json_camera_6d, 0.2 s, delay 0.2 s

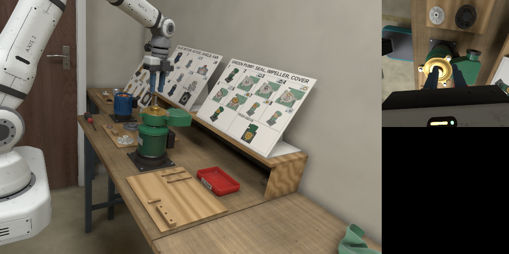R -131 -144 1003, -14 93 34, 70 -14 69, 29. Camera 1292, 14 -93 -35
{"arm": {"position": [-0.131, -0.144, 1.003], "rotation": [-0.695, -0.334, 0.636, 0.705, -0.143, 0.695], "gripper": 0.029}}

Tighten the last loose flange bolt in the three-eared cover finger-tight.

{"arm": {"position": [-0.161, -0.185, 0.935], "rotation": [-0.696, -0.332, 0.637, 0.704, -0.141, 0.696], "gripper": 0.060}}
